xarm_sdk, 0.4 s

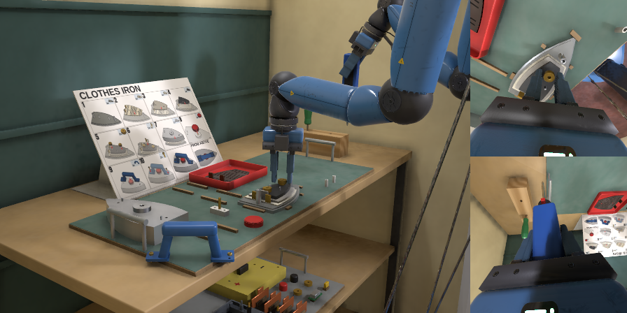R 463 -280 289, 50 8 -86, -17 99 0, 46. L 441 125 60, 0 0 -100, -90 -43 0, 27. Base. Camera -165 1154 427, 57 -78 -26, -81 -59 1
right.set_servo_cartesian([462.6, -279.6, 289.2, -179.9, 30.2, -170.1])
right.set_gripper_position(417)
left.set_servo_cartesian([441.2, 124.9, 60.1, 180.0, 0.1, -64.6])
left.set_gripper_position(247)
base.move(0.0, 0.0, 0.0)

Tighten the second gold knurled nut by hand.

right.set_servo_cartesian([462.2, -279.5, 290.2, -179.9, 30.2, -170.1])
right.set_gripper_position(327)
left.set_servo_cartesian([441.5, 124.8, 60.2, 179.9, 0.1, -24.5])
left.set_gripper_position(2)
